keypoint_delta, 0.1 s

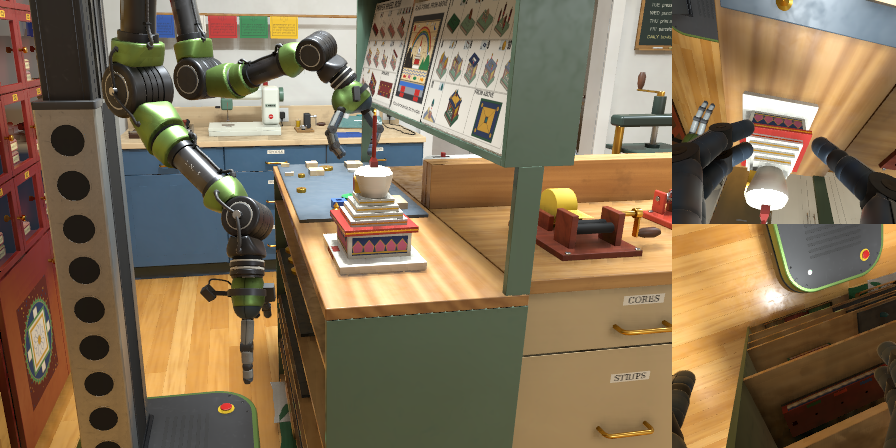R -144 532 961, 4 98 21, 2 -21 98, 126, tips 0 -88 137, 12 87 138, -12 87 138. L 46 228 1285, 9 94 -33, 96 0 27, 53, tips 0 34 145, 12 -35 147, -12 -36 147. Base. Camera 1277, 0 30 95, 100 -1 0

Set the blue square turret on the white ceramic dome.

R500500500500500500500500500t500500500i500500500m500500500 L482527557489499491498500507t500493499i500504499m500504499 B500500500
